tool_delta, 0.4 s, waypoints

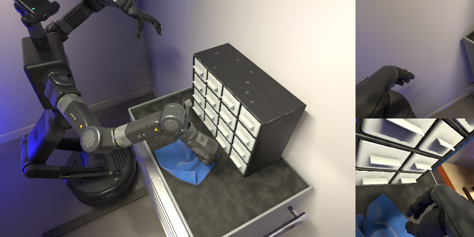R 71 721 463, 0 100 0, 95 0 -31, 8, tips 16 32 125, 24 53 126, 6 57 126, -10 40 66, -21 39 60. L -168 595 1112, 0 100 0, -90 0 -44, 96, tips 15 12 123, 21 -106 124, 4 -106 125, -13 -107 122, -28 -104 102. Camera 796, -3 74 67, 100 4 0

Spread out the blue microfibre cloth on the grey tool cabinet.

R499502507500500500492t499509500i500499500m500493500r500500500l500500500 L500500500500500500500
